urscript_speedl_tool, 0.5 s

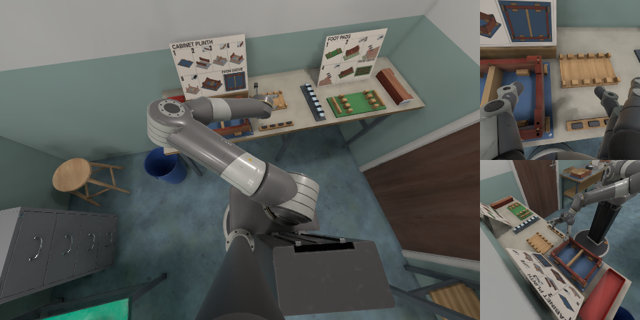R 85 738 651, -3 71 70, 100 -4 7, 136, tips 0 -82 177, 30 124 157, 0 78 178, -30 121 161. Base. Camera 904, 0 93 37, 100 0 0

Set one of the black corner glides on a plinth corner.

speedl(in_tool([-0.033, 0.030, -0.015, -0.42, -0.13, 0.54]), a=5)
rq_move(84)
set_thumb([0.000, 0.025, -0.001])
set_index([0.000, 0.000, 0.000])
set_middle([0.000, -0.041, 0.001])
set_ring([0.000, 0.000, 0.000])
set_base([0.000, 0.000, 0.000])
